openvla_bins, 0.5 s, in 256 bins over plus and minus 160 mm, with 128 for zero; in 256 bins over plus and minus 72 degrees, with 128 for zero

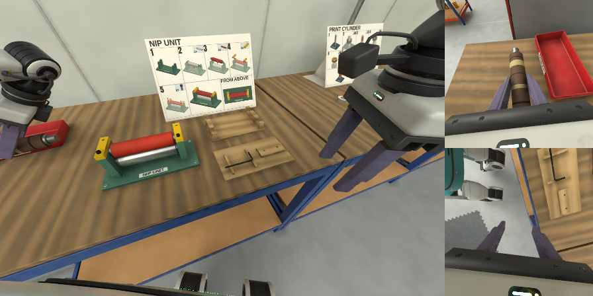R 225 40 297, 0 70 72, 12 -71 69, 70. L -570 0 399, -64 71 30, -42 -65 63, 39. Base. Head 6 46. Camera 375, 0 -70 -72

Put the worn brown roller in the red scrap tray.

128 128 128 128 128 128 138 64 96 166 128 128 128 49 128 128 128 128 128
